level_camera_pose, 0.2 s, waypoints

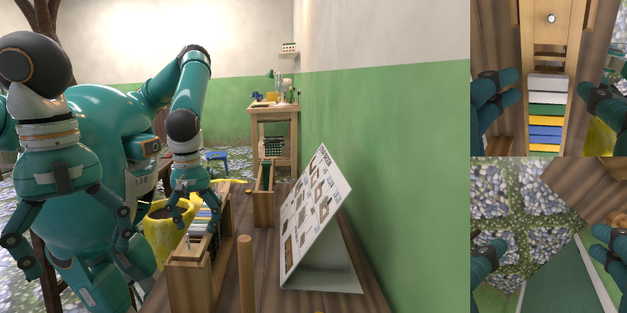R -219 211 315, 0 100 0, 81 0 59, 84, tips 0 -51 145, 12 50 147, -12 50 147. L -111 326 576, 2 100 0, -99 2 16, 57, tips 0 37 145, 12 -37 147, -12 -36 146. Base. Camera 504, -2 28 96, 100 6 0
R445553329500600500581500559084t500500500i500500500m500500500 L472581394502600500401502516057t500500500i500500500m500500500 B500500500

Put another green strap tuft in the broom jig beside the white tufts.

Rm500501500 L472581394502600500401502516058
